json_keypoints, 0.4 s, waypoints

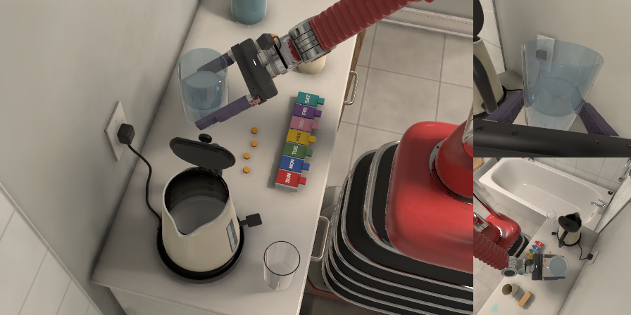R 627 75 140, 77 51 -38, 55 -84 -1, 99. Camera 365 727 1135, 13 -48 -87, -97 -25 0
{"arm": {"points": [534.7, 13.9, 186.0, 594.4, 124.9, 140.4, 659.9, 25.1, 139.6]}}

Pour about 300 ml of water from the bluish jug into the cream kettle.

{"arm": {"points": [460.0, 45.9, 274.1, 509.9, 159.4, 229.1, 579.9, 75.3, 227.7]}}
